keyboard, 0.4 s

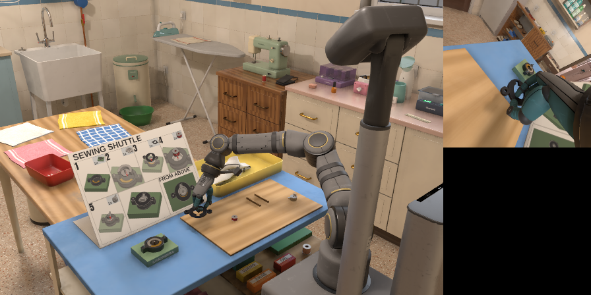R -57 765 1207, 0 100 1, -66 1 -75, 2, tips 15 28 91, 15 48 93, 5 37 53. Base. Camera 833, 0 41 91, 100 0 0

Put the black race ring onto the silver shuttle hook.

> a16 f1 s18 e17 x2
